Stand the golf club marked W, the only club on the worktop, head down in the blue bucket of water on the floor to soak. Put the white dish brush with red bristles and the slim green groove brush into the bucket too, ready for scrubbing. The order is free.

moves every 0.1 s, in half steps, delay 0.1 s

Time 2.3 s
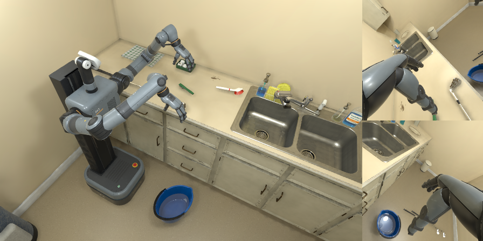C549 R501722459500600500589500454096t517487622i529606624m506607625r482607621e417698411 L510711556500600500412500547096t517513622i529394623m506393625r482393621e447731608

hold
Lm500502500
Lm500519499r501511502
Lm500544486r504542495
Li500501500m500556464r505563468
Lm500543457r504553450
Lm500519468r501525456
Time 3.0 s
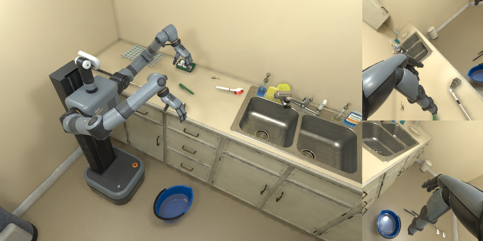C549 R501722459500600500589500454096t517487622i529606624m506607625r482607621e417698411 L510711556500600500412500547076t517513622i529395624m506446601r487448604e447731608

Lm500505486
Lm500501494r500501493
Li500501501m500500495r500499495
R487502491 L505510503500494500500t500494502i499511502
R469504477 L514524507502486501500t500489502i498517500m500500498r500499497
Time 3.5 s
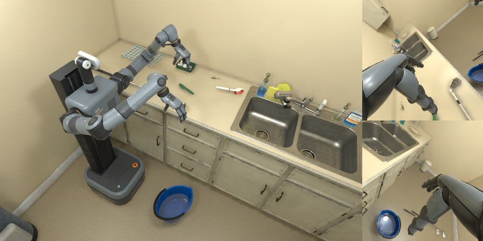C549 R501722459500600500589500454096t517487622i529606623m506607625r482607621e417698411 L511711557500600500411500546071t517513622i529395624m506456576r487460569e447731608

R447504459501502498500 L523536508503476504500t500488502i499514499
R426504448 L531538505504468505500t500489500i499510493
R415504442500502500500 L537540506503466506500t500490494i499510486
R414502440 L537540510503466506500t500491491i499511486
R414500440 L535544516503466506500t500489485i499509491
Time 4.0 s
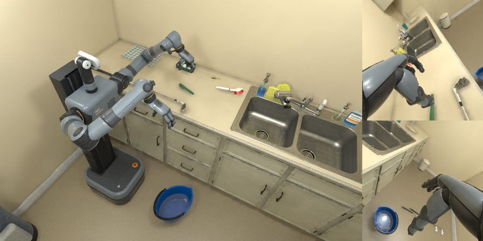C549 R483723447501600500588499453096t517487622i529606623m506607625r482607621e405699397 L518721559495600502403494522040t517495622i527420615m506456575r487460567e446731608

R414504440501502503500 L534544518502464505500t500489488i500503497
R412508439 L530546520500464504500t500496496i500500499
R412510436 L526548523499466502500t500495500i499506498m500500499r500500498
R411508438500500500500 L525550526499466502500t500500499i500501500m500500501r500500499
R411508440 L520548531499464502500t500498497m500500501r500500501
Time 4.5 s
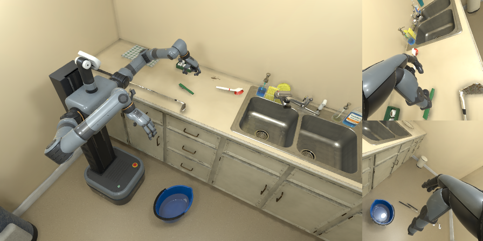C549 R460725430501600500588499452096t517487622i529606623m506607625r482607621e381703382 L526734564489599500401489490025t517483610i526428608m506456574r487460566e446730608

R413506441 L514550534499464502500m500500501r500500501
R414506440502502501500 L512550533498464499500t500498499
R414506440 L506550532499466497500e486518509
R411506440 L498548535499466497500
R413504441 L491548538502464496500
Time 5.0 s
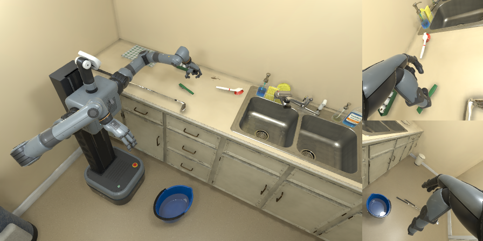C549 R437727414502600501588499452096t517487622i529606623m506607625r482607621e345708381 L530747572490599495410489458024t517481608i526426609m506456575r487460567e443734610

R421502443502502501500e372506573 L487548543503464495500
R434502450 L486550545503466495500
R447502459500502500500 L484550544505466496500
R465502475500502500500 L481550542507466495500
R485500490 L480548539507468495500
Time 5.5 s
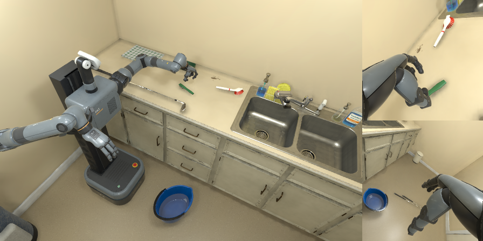C549 R418728401503600501587498451096t517487622i529606623m506607625r482607621e314709399 L526760583497600495428494431024t517481608i526426609m506456575r487460567e438743613

R497500496 L479546532508474497500
L481546524507480499500
L486534513505488498500e484506505
L493514505
L497502501500500500500
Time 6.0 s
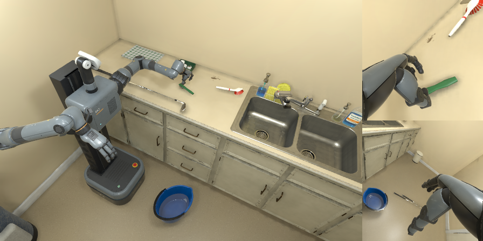C549 R418728401502600502587499450096t517487622i529606623m506607625r482607621e312710401 L521771590500600500443500418024t517481608i526426609m506456575r487460567e432749615

hold
hold
L503514499
L503534499500502500500
L500550500
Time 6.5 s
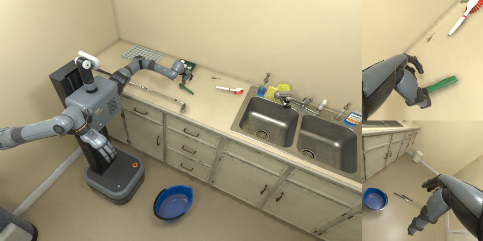C549 R418728401502600502587499450096t517487622i529606623m506607625r482607621e312710401 L522773590500600500442500418024t517481608i526426609m506456575r487460567e431749615

L500558500500502500500
L499552502500502500500e487506502
L498544504
L497532501
L498524499
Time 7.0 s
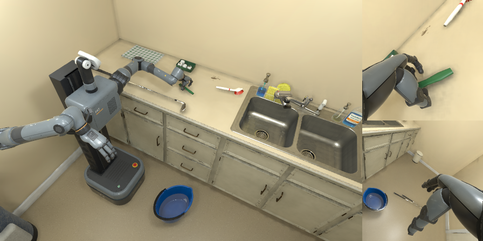C549 R418728401502600502587499450096t517487622i529606623m506607625r482607621e312710401 L521787590500600500441500419024t517481608i526426609m506456575r487460567e428751615

L500516500500502500500
L500508500
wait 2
Li500501500
Lt500495500i500505500
hold
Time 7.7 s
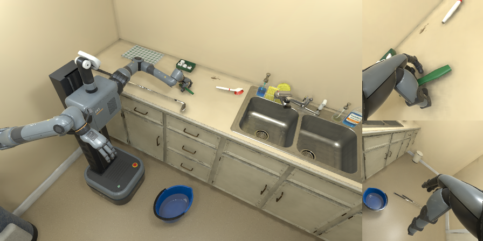C549 R418728401502600502587499450096t517487622i529606623m506607625r482607621e312710401 L521790590500600500440500420024t517481608i526426609m506456575r487460567e428752615

Li500505500
Lt500498500i500505500
Li500505500
Lt500498500i500505500
Lt500497500i500505500
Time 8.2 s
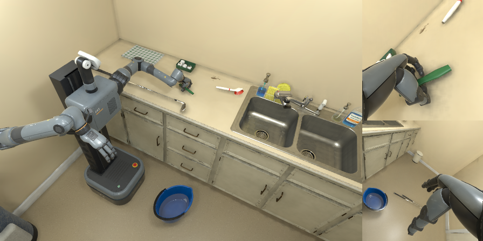C549 R418728401502600502587499450096t517487622i529606623m506607625r482607621e312710401 L521790590500600500440500420014t517476608i526434609m506456575r487460567e428752615

Lt500496500i500505500
Lt500496500i500505500
Lt500500499i500501499m500500499
Lt500498498i500503498m500500497r500500498
Lr500500497
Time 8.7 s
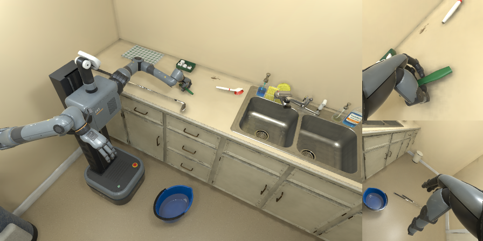C549 R418728401502600502587499450096t517487622i529606623m506607625r482607621e312710401 L521789590500600500440500420009t517473608i525439610m506456575r487460567e428752615

Lt501496499i500504499m500500497
Lm500500497r500500497
Li500504498m500500497r500500497
Lm500500497
Lt500497499m500500497r500500497
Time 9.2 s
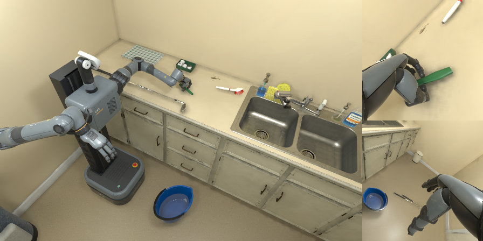C549 R418728401502600502587499450096t517487622i529606623m506607625r482607621e312710401 L521789590500600500440500420008t517472608i525439609m506456570r487460562e428752615

L500492500
L498480499m500500497r500499498
L498462499
L498446499
L501430498r500499499e514484498
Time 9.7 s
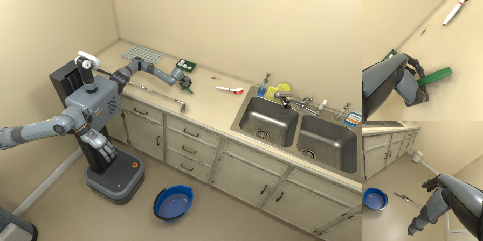C549 R418728401502600502587499450096t517487622i529606623m506607625r482607621e312710401 L521785590500600500440500420008t517472608i525439609m506456566r487459559e428752615

L501424498e516476499
L500442500
L500472500
hold
hold
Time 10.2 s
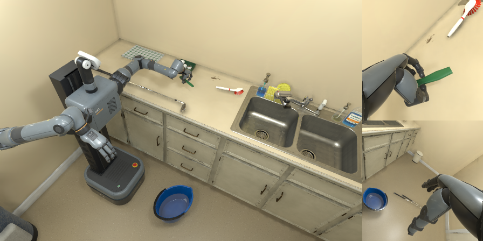C549 R417728400502600502587499450096t517487622i529606623m506607625r482607621e312710401 L521770590500600500440500420008t517472608i525439609m506456566r487458558e431748615

L500500496498500499500
L500500469496506495500
L502498440490512493500
L508496414485514490500
L516494400482516491500
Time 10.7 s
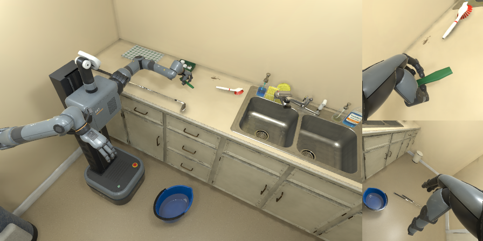C549 R418727401502600502587499450096t517487622i529606623m506607625r482607621e312710401 L521770583502600496437498422008t517472608i525439609m506456566r487458558e432749614

L517496394481520493500e536482487
L520496393482520495500e535476489
L520496396482522500500e542468484
L523496395481524502500e547458479
L524502393481524502500e543450477
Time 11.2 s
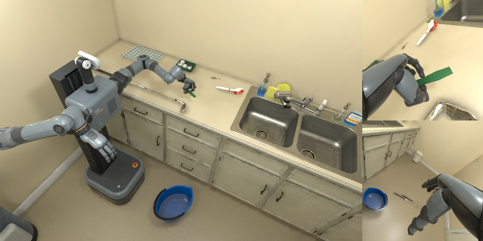C549 R417727401502600501587499450096t517487622i529606623m506607625r482607621e312710401 L526769555505598480424490435008t517472608i525439609m506456566r487458558e442744611

L522506392483524502500e546448472
L519506397485524503500
L519506402487524504500
L520510400486524506500t502497498i500504499
L523514390487526507500
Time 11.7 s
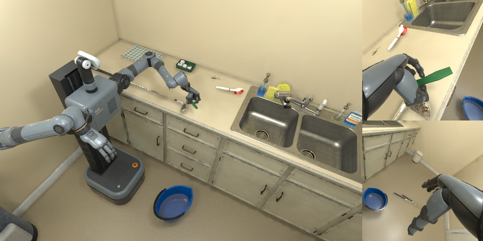C549 R417728401502600502587499450096t517487622i529606623m506607625r482607621e312710401 L531771527496594467413480455008t517472608i525439609m506456566r487458558e455734603

L521518387489528508500
L516518387491530509500
L513518387491530509500
L513518387494530508500
L516524391495530509500
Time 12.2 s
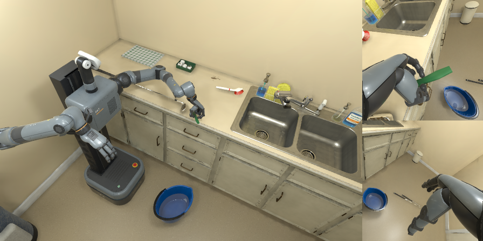C549 R418728401502600501587499450096t517487622i529606623m506607625r482607621e312710401 L536775498478590461407469481008t518471607i525439609m506456566r487458558e472749584

L518530397497530510500
L514538399498530508500
L509544396501532507500
L506552397502530505500
L506558397504530505500
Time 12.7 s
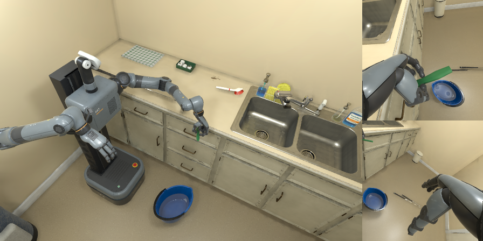C549 R418728401502600501587499450096t517487622i529606623m506607625r482607621e312710401 L539783470460586469409460509008t518471607i525439609m506456566r487458558e482754558

L502566402505528503500
L493572409506526501500
L484578417508524497500
L480582426508524493500
L474590437509522491500
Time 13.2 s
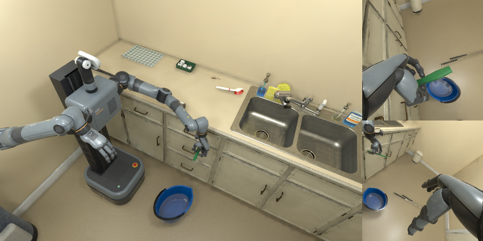C549 R418728400502600501587499450096t517487622i529606623m506607625r482607621e312710401 L537801445451586486415456529008t518471607i525439609m506456566r487458558e482755528

L471598447509518491500
L468600457508516488500
L467600465507514486500
L464602474507510483500e473538482
L461604484505508482500
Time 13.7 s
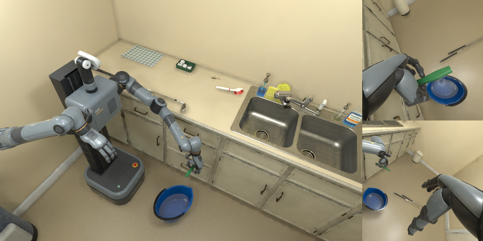C549 R418728400502600502587499450096t517487622i529606623m506607625r482607621e312710401 L530826432457590501418460541007t518471607i525439609m506456566r487458558e473761510

L457608496503508481500
L454608501503506481500
L452608509502504479500
L454606515502504479500
L454604519499502479500
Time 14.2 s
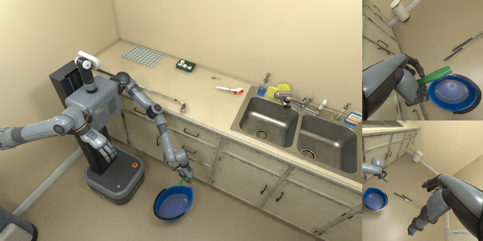C549 R418728401502600502587499450096t517487622i529606623m506607625r482607621e312710401 L519855431474596508415473545007t518471607i525439609m506456566r487458558e466775512

L450602522499500479500
L454590523498500481500e468544515
L464572522499498484500e469532507
L479546514
L492518507499500497500t500498499i499505497
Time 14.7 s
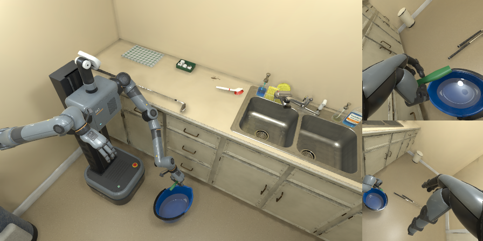C549 R418727401502600502587499450096t517487622i529606623m506607625r482607621e312710401 L508880436491599508411489545007t518471607i525439609m506456566r487458558e457787516

L499502502
hold
hold
R500502500 L500500500
R500506500e501508498 L500506500e500508500
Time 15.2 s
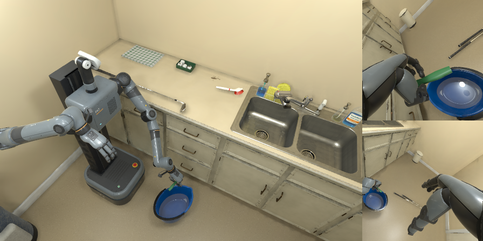C549 R418728401502600502587499450096t517487622i529606623m506607625r482607621e312710401 L507882437492599508411490545007t517471607i525439609m506456566r487458558e456788516

R500514500e501516498 L500514500e502516501
R500520500e501522498 L500522500e502522501
R500526500e500528500 L502526501e502526501
R500532500e500534500 L500532500e502534501
R500540500e500540500 L500538500e500540500
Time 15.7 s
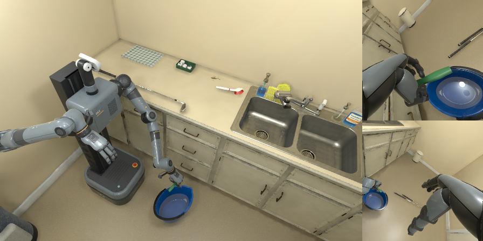C549 R418732401502600502587499450096t517487622i529606623m506607625r482607621e312715401 L507887437492599508411490545007t517471607i525439609m506456566r487458558e456793516

R500544500e499542502 L500544500e496542495
R499550502e495540504 L500550500e490542488
R499548502e495540504 L500548500e494540490
R500544500e499540502 L500544500e497540496
R500540500e501540498 L501540498e500542500
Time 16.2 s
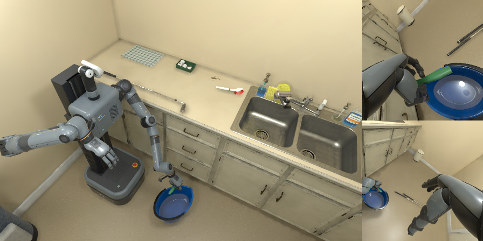C549 R417744401502600502587499450096t517487622i529606623m506607625r482607621e311725401 L507899437492599508411490545007t517471607i525439609m506456566r487458558e455804514

R500538500e501542498 L500538500e503542504
R500540500e501542498 L500538500e503540504
R500542500e500542500 L500542500e500542500
R499542502e500542500 L500542500e500544500
R500542500e500542500 L500542500e498542499
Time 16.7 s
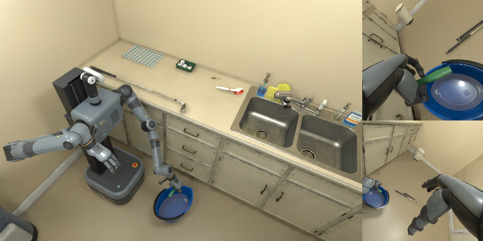C549 R418756401502600502587499450096t517487622i529606623m506607625r482607621e311737401 L507910437492599508411490545007t517471607i525439609m506456566r487458558e455815514

R500540500e500540500 L500540500e500540500
R500538500e500540500 L500538500e502540501
R499538502e501540498 L500538500e504540502
R499542502e500542500 L500542500e498542499
R500542500e500542500 L500542500e498542499
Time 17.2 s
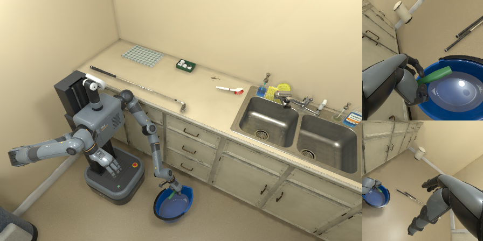C549 R418767401502600502587499450096t517487622i529606623m506607625r482607621e311748401 L507922437492599508411490545007t517471607i525439609m506456566r487458558e455826514

R500540500e500540500 L500540500e502542501
R500542500e500542500 L500542500e500542500
R500542500e500542500 L500542500e500542500
R500540500e500542500 L500540500e502542501
R500540500e501542498 L500538500e503542504
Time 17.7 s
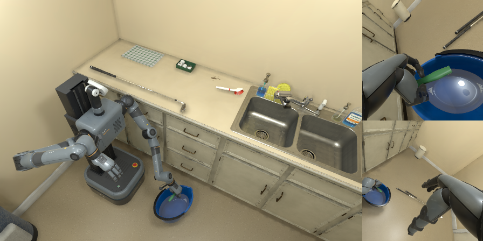C549 R418778401502600502587499450096t517487622i529606623m506607625r482607621e311759401 L507933437492599508411490545007t517471607i525439609m506456566r487458558e455838514

R500542500e500542500 L500542500e498542499
R500542500e500542500 L500544500e498542499
R500544500e500542500 L500544500e500542500
R499540502e501542498 L500540500e504542502
R499542502e500542500 L500540500e500542500
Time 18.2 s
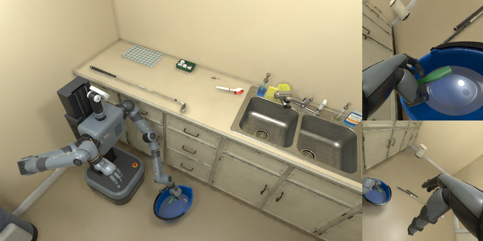C549 R418790400502600502587499450096t517487622i529606623m506607625r482607621e311771401 L507945437492599508411490545007t517471607i525439609m506456566r487458558e455849514

R500540500e500540500 L500538500e502542501
R500540500e500540500 L500540500e500540500
R500540500e500540500 L500542500e498540499
R500542500e500540500 L500542500e498540499
R500540500e500540500 L500540500e502540501
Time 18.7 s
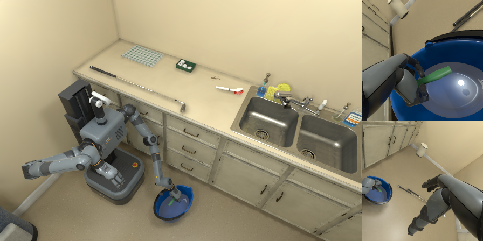C549 R418801401502600502587499450096t517487622i529606623m506607625r482607621e311782401 L507956437492599508411490545007t517471607i525439609m506456566r487458558e455860514

R500540500e500542500 L500540500e500542500
R500542500e500542500 L500542500e500542500
R500542500e500542500 L500542500e502542501
R499540502e501542498 L500540500e501542503
R499540502e500542500 L500540500e500542500
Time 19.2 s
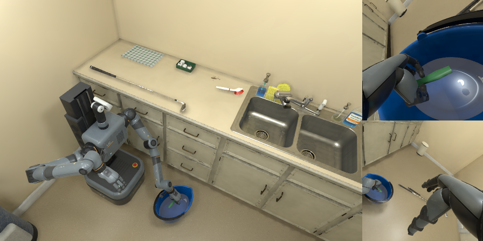C549 R418812400502600502587499450096t517487622i529606623m506607625r482607621e311793401 L507967437492599508411490545007t517471607i525439609m506456566r487458558e455871514

R500540500e500542500 L500540500e500542500
R500538500e501542498 L500538500e503540504
R500534500e504540497 L500534500t502498500e507540508
R500528500e505538496 L500528500e510538512
R500522500e504528497 L500520500e505528507
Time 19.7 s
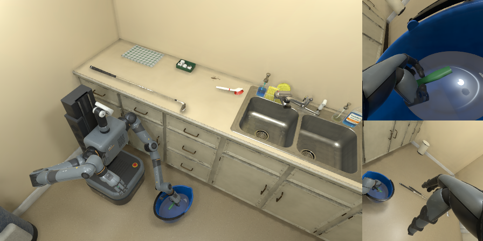C549 R417822401502600502587499450096t517487622i529606623m506607625r482607621e311804401 L507977437492599508411490545007t517472608i525439609m506456566r487458558e455883515

R500514500e501516498 L500514500e502516501
R500508500 L500508500e499506497
Lt500496498i499504499
hold
hold
